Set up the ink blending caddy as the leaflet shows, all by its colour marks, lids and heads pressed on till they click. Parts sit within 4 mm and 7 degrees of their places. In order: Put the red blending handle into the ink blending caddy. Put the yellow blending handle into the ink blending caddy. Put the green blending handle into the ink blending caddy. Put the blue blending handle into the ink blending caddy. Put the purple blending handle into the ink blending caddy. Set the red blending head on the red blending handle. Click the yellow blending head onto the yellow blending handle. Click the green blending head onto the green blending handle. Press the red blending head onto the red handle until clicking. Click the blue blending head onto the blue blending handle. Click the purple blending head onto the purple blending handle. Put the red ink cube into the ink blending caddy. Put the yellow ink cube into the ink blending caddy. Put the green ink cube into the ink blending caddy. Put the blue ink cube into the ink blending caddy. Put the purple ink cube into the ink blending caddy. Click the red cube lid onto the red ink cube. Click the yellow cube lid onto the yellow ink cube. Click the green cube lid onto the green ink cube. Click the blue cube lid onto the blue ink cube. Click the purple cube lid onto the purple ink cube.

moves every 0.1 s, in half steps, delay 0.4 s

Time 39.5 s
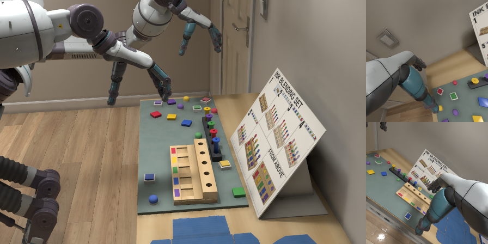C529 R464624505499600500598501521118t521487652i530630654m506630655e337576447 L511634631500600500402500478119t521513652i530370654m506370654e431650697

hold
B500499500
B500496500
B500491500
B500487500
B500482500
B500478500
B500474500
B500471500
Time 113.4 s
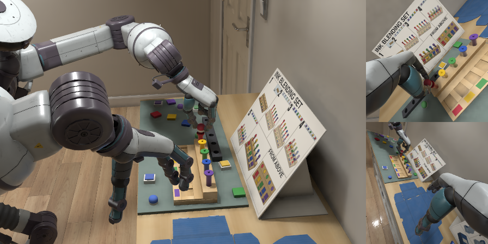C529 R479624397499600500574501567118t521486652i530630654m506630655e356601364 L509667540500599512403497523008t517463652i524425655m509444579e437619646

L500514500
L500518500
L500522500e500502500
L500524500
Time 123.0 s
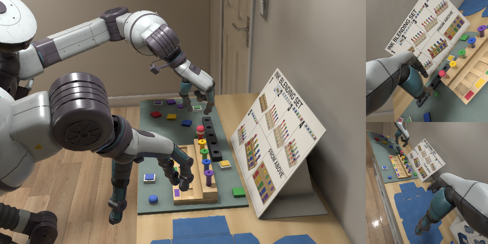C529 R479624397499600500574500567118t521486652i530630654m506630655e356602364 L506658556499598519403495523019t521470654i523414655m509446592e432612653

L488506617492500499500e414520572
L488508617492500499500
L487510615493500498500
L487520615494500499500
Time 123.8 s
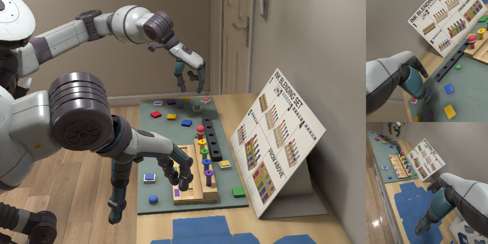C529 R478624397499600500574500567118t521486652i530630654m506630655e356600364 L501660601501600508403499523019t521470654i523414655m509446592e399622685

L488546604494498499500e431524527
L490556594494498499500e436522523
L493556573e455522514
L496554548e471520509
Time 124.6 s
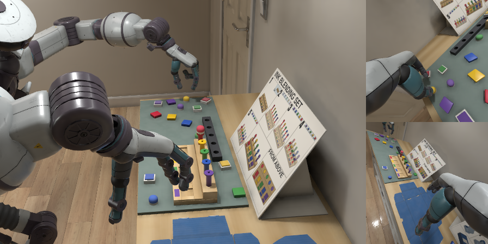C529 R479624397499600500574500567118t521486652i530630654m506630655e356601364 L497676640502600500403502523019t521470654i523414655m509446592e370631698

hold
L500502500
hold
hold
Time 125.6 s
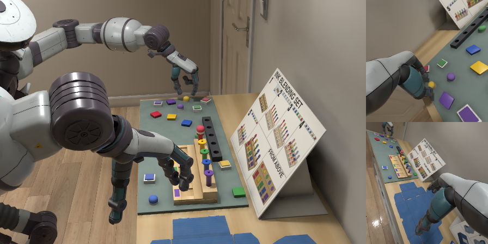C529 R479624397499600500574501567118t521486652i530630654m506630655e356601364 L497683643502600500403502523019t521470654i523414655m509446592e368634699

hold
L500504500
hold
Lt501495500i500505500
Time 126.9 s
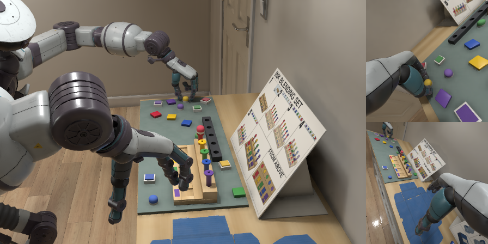C529 R479624397499600500574501567118t521486652i530630654m506630655e356601364 L497689643502600500403502524011t521466654i524423656m509446592e368636699

L502498499i502513496m500500496
L502488499m500500496
L502472496m500500496
L501454489t501485496m500500496e503482500
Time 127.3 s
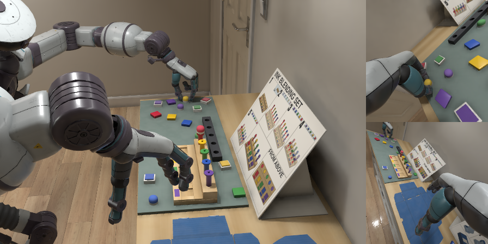C529 R479624397499600500574501567118t521486652i530630654m506630655e356601364 L497689643502600500403502524009t521465654i524424655m509447590e368636699

L501440470e517476496
L506430445m500500496e528474493
L508430423500502500500e545476486
L511436404e559478480
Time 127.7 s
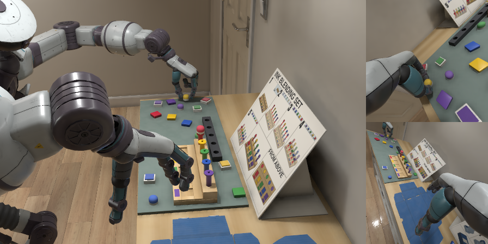C529 R479624397499600500574501567118t521486652i530630654m506630655e356601364 L497686642502600500403502524009t521465654i524424655m509447585e368636699

L511450397500504500500m500498498e562478477
L512456393500504500500
L511462392
L511470389498504501500
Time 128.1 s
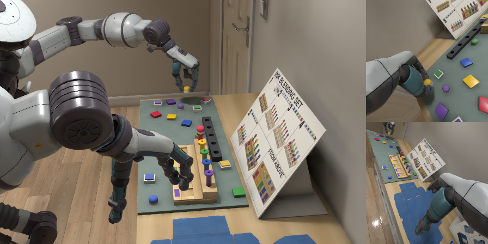C529 R479624397499600500574501567118t521486652i530630654m506630655e356601364 L498672630502600500403502524008t521464654i524424655m509446580e373631697

L513474388e574482461
L512478386500504500500e575474456
L512482386e577478451
L512484386500504500500e577480446
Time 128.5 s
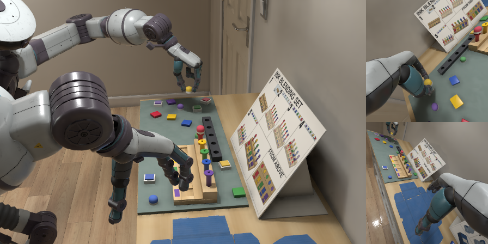C529 R479624397499600500574501567118t521486652i530630654m506630655e356601364 L500664609502600500403502526009t521464654i524424655m509444579e386627692

L510494387500504500500e576490444
L512490386e573486441
L510498384500502500500e575488434
L513496385499504498500e573486428
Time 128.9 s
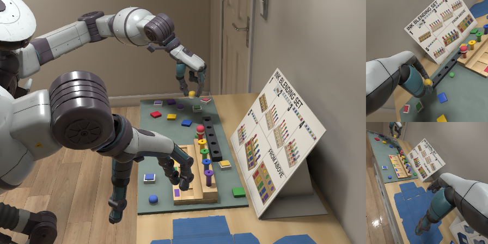C529 R479624397499600500574501567118t521486652i530630654m506630655e356600364 L503660587502600500404502528009t521464654i524424655m509444579e401623683

L513498385499504498500e571488425
L510500387499504498500e568494422
L510502387e565494419
L511504389499504498500e560492419
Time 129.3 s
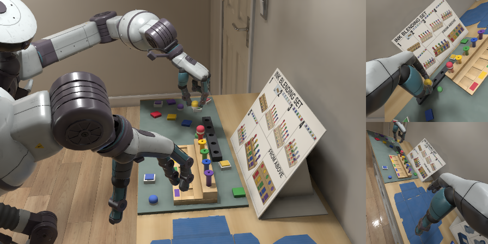C529 R479624397499600500574501567118t521486652i530630654m506630655e356601364 L505659564502600500405502530009t521464654i524424655m509444579e417620671

L510514400e551494426
L508522423e538502442
L503528451e526514460
L502526475
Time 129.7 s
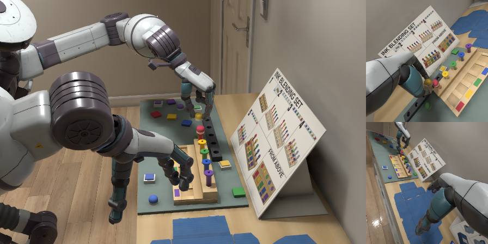C529 R479624397499600500574501567118t521486652i530630654m506630655e356601364 L507659541502600500405502532009t521464654i524424655m509444579e430618656

L501522492
L500516497
L500510500
L500504500
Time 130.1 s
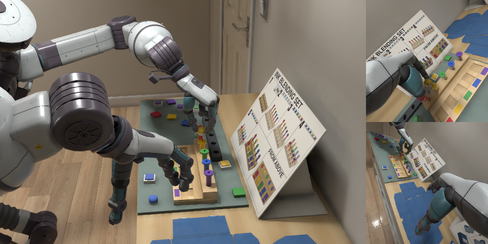C529 R479624397499600500574501567118t521486652i530630654m506630655e356601364 L509663527502600500406502534009t521464654i524424655m509444579e439618644

hold
hold
L500506500501500502500t503478494i504520493m500500501
L498512501t504470490i505528489
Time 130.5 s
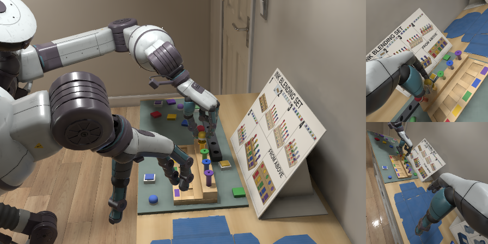C529 R479624397499600500574501567118t521486652i530630654m506630655e356601364 L509666526503600499406503534009t521464654i524424655m509444579e439621643

L498514501i505529489
L501512502t504470490m500500499
Li503529488
L500506500
Lt510472491i495528488
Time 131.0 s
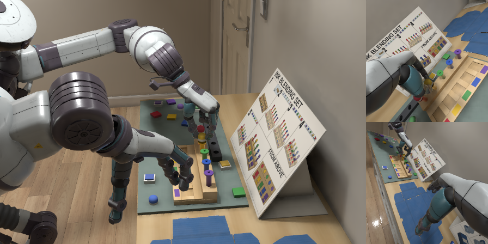C529 R479624397499600500574501567118t521486652i530630654m506630655e356601364 L509667526502600500406502534008t521463653i524424655m509444580e440621643

Lt513474491i491527487
Lt516475491i492528487
Lt517474491i494528487
L500506500t518473491
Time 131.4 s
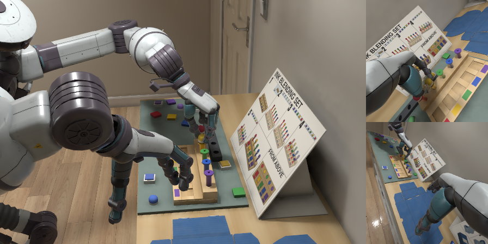C529 R479624397499600500574501567118t521486652i530630654m506630655e356601364 L509668526502600500406502534002t514459652i538428655m509444579e439622643

L500512500
L500516500
L500520500t514471489i494529486
Lt515470489
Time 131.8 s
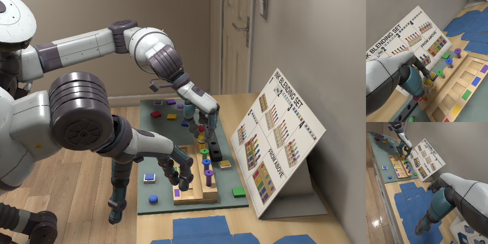C529 R479624397499600500574501567118t521486652i530630654m506630655e356601364 L509668526502600500406502534006t517462653i533426655m509444579e439622643

L500514500
Lt515469489i501527488
hold
hold
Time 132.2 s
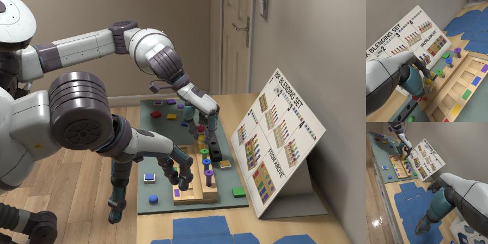C529 R478624397499600500574501567118t521486652i530630654m506630655e356601364 L509669526503600499406503534007t519463653i530425655m509444579e440623643

Lt508470489i498529487
L499512496
L500506497i500529488
L500502500t502481495i503517495
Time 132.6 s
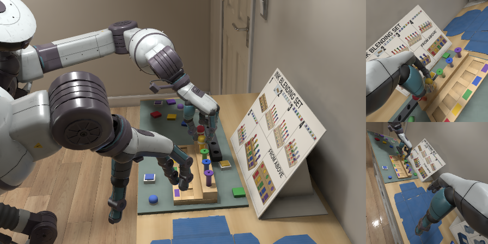C529 R479624398499600500574501567118t521486652i530630654m506630655e356601364 L509669527503600500406503534008t526463654i532425655m509444579e439623643

Lt497497500i503503500
L499502498t495501500i502500500
Li501500500
Lt498500499i501500499
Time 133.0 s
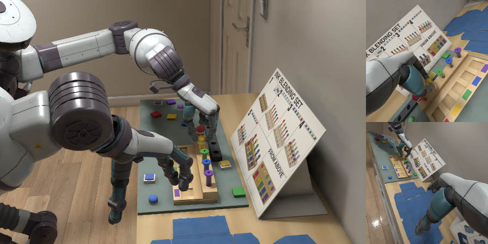C529 R479624397499600500574501567118t521486652i530630654m506630655e356601364 L509669526502600500406502534008t531463653i524425654m509444578e440623643

Lt499500500i501499500
Lt500503500i501496500
Lt497506500i498492500m500501506
Lt496504500i497493500m500502509
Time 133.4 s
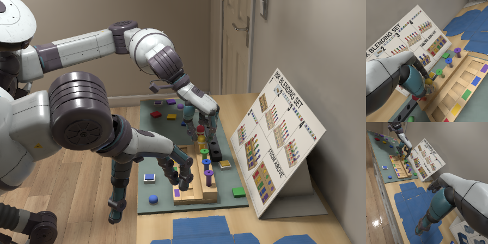C529 R479624397499600500574501567118t521486652i530630654m506630655e356601364 L509669526502600500406502534012t527466654i525422655m509444578e440623643

Li497496500m500502509
Lt497499500m500500507
Li499500500m500499505
L500496500
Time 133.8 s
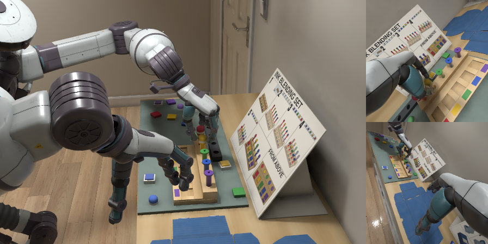C529 R479624397499600500574501567118t521486652i530630654m506630655e356601364 L509669526502600500406502534018t525470654i525416655m509445582e440623643

L500484500m499499502e499480498
L500468503e497474500
L499452511m500500501
L498452525500508500500
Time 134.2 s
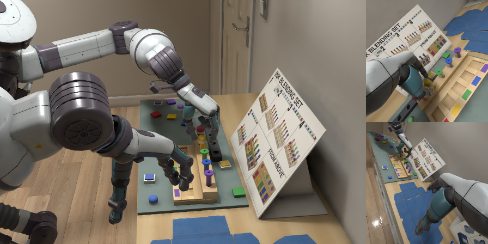C529 R479624397499600500574501567118t521486652i530630654m506630655e356601364 L509669526502600500406502534019t522470654i523414655m509446591e440623643

L498460544500522500500
L497478562500534500500
L497492571500538500500e459518563
L498502572498540501500e458522562
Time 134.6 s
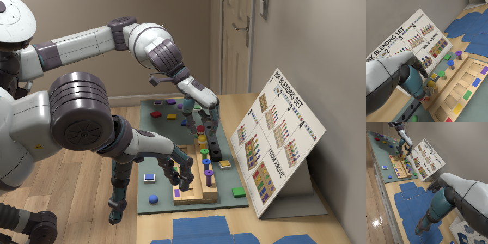C529 R479624397499600500574501567118t521486652i530630654m506630655e356601364 L509663527502600500406502534019t521470654i523414655m509446593e439619643

L498510572498540501500
L498518572498542501500
L498528572498542501500
L499542571500540503500
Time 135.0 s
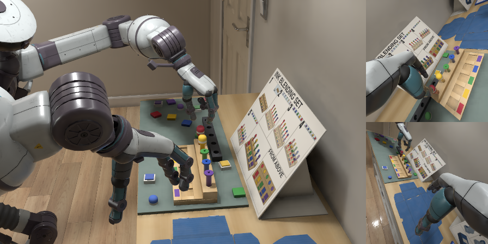C529 R479624398499600500574500567118t521486652i530630654m506630655e356601364 L508658539503600500416502554019t521470654i523414655m509446593e433620653

L498558569500540503500e469548534
L497572562501534502500e472548529
L499574545500522500500e477544522
L500566528501510502500
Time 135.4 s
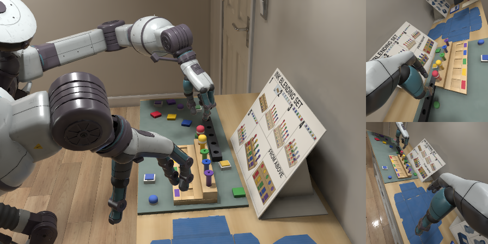C529 R479624397499600500574500567118t521486652i530630654m506630655e356601364 L508662553502600498435503576019t521470654i523414655m509446593e425627664

L500548513
L499534506
L500522500500500500500
L500514500
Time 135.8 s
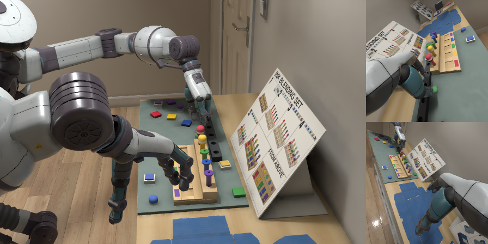C529 R479624397499600500574500567118t521486652i530630654m506630655e356602364 L507676564502600498451502587019t521470654i523414655m509446593e419637670

hold
hold
hold
L499512498
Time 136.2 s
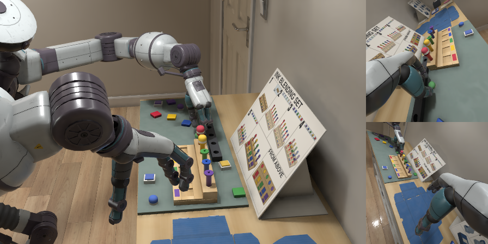C529 R479624397499600500574501567118t521486652i530630654m506630655e356601364 L507682566501600499452502588019t521470654i523414655m509446593e418641670

L499524498
L497530500
L500526500
L500522500
L500516500e497500503
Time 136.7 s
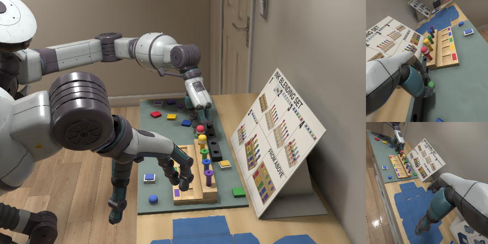C529 R479624397499600500574501567118t521486652i530630654m506630655e356601364 L507683565501600499452502588019t521470654i523414655m509446593e418642670

hold
hold
hold
Lt500495500i500504500
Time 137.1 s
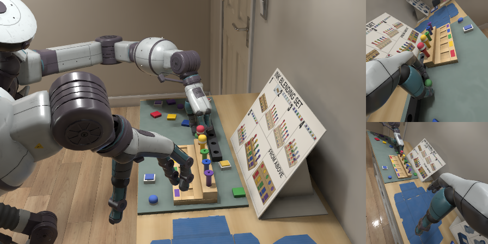C529 R479624397499600500574501567118t521486652i530630654m506630655e356601364 L507689565501600499452502588019t521470654i523414655m509446593e418645670

Lt500494500i500506500
Lt500493500i501506500
Lt500493499i501506500
Lt500493499i501506500
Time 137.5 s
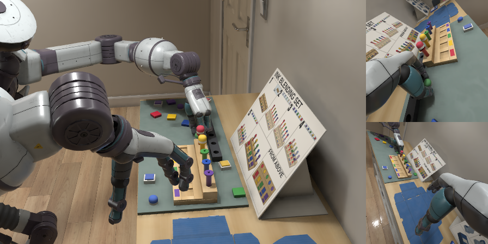C529 R479624397499600500574501567118t521486652i530630654m506630655e356601364 L507689565501600499452502588019t521469654i523414655m509446593e417644671

Lt500497499i500502499
Lt501493498i501505498m500500499
Lt501488497i501509497m500501496
Lt501486497i501512497
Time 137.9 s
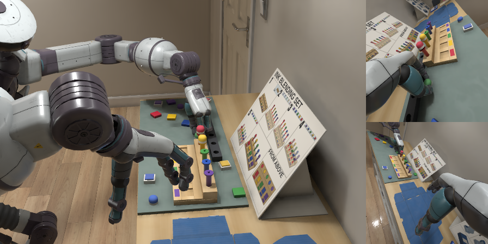C529 R479624397499600500574501567118t521486652i530630654m506630655e356601364 L507689566501600499452501588010t521464654i523421655m509446593e417644671

Lt501487497m500500496
L502496499i502511497m500500496
L502486499m500500496
L502470499m500500496
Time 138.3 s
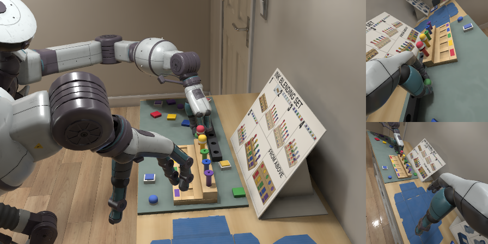C529 R479624397499600500574501567118t521486652i530630654m506630655e356601364 L507689565501600499452502588009t521463653i523422655m509446590e417644671

L500450497
L500428487m500500496
L501408473500498500500e520454483
L502400456500496500500m500500497e528444474
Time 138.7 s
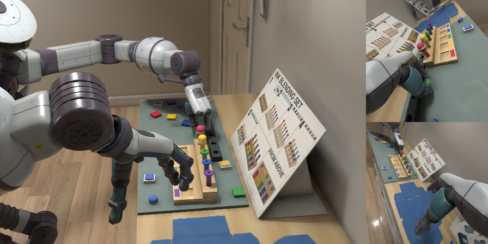C529 R479624397499600500574501567118t521486652i530630654m506630655e356601364 L507688565501600499452502588008t521463653i524422655m509446585e418643670

L503404438500490500500m500499498e534440466
L503426419500486500500e542446454
L506448401500482500500e549454443
L507470390500480500500e551464436
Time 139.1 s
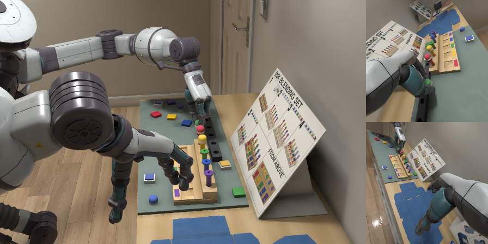C529 R479624397499600500574501567118t521486652i530630654m506630655e356601364 L507670561501600498451502587008t521463653i524422655m509446581e421635668

L506488383500478500500e552472431
L506500383499480498500e552474422
L506506383499480498500e550478419
L505516397500482497500e544486424
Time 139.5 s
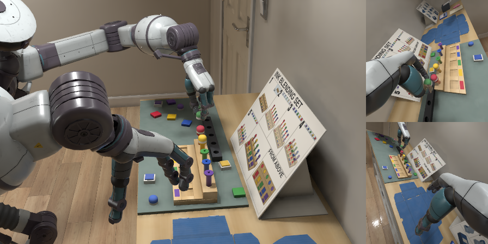C529 R479624397499600500574501567118t521486652i530630654m506630655e356601364 L508659545501600499443502582009t521463653i524422655m509445579e428627660

L504524418500486497500e532496442
L503528448499490498500e520504462
L501528473
L499522490
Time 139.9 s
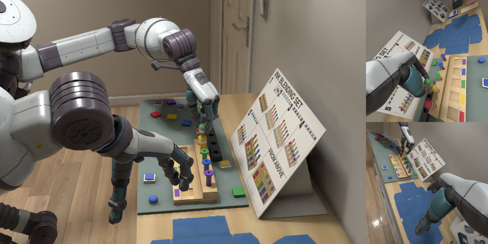C529 R479624397499600500574501567118t521486652i530630654m506630655e356601364 L509659522501600499431501573009t521463653i524422655m509445579e438621645

L500518497
L500512500
L500506500t503488497m500499499
hold
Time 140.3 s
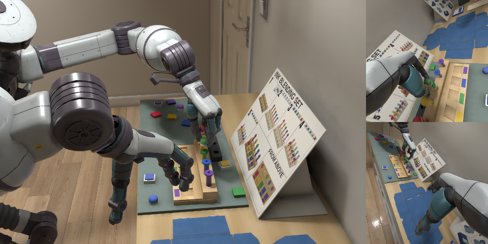C529 R479624397499600500574501567118t521486652i530630654m506630655e356601364 L510664512501600499427502569009t521463653i524422655m509445579e443621636

hold
L500506500
L500512500
L500516500
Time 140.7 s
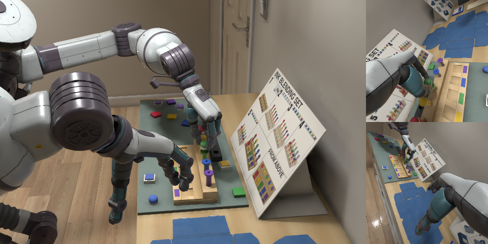C529 R479624397499600500574501567118t521486652i530630654m506630655e356601364 L510666512502600499427502569009t522463653i524422655m509444579e443623636

L500512500
L500508500
hold
hold
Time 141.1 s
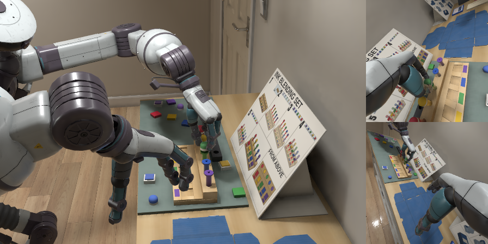C529 R479624397499600500574501567118t521486652i530630654m506630655e356601364 L510667512502600499427502569009t522463653i524422655m509444579e443624636

L503500500
L503498500
L500496500
hold
L500498497502500499500
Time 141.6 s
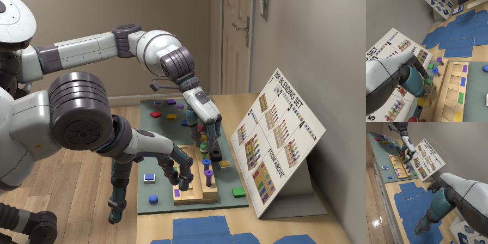C529 R479624397499600500574501567118t521486652i530630654m506630655e356601364 L510668512502600499427502569009t522463653i524422655m509444579e443624636

L502500496503500497500
hold
hold
L501502502
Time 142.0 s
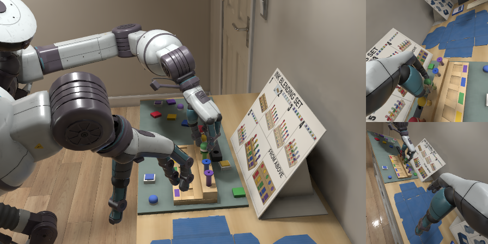C529 R479624397499600500574501567118t521486652i530630654m506630655e356601364 L510667512502600499427502569009t522463653i524422655m509444579e443624636

L500506503
L500508500
L500508500
hold
